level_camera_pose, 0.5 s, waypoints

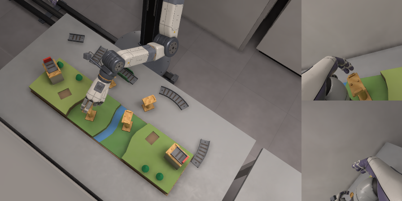R -281 860 849, 40 3 -91, -90 21 -39, 96, tips 15 -12 123, 21 106 124, 4 106 125, -13 107 122, -28 104 102. L -180 1109 490, -31 95 -3, 32 13 94, 78, tips 15 0 125, 24 -93 125, 6 -94 125, -10 -40 65, -21 -39 59. Base. Camera 2033, 7 91 41, 100 -8 0
R430715462540503409410521461096t500500500i500500500m500500500r500500500l500500500 L455777373469595497532513594078t500500500i500500500m500500500r500500500l500500500 B500500500

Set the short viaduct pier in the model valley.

R430715462540504408410521461096 L455777373469595497592531524078r500500501l500500501
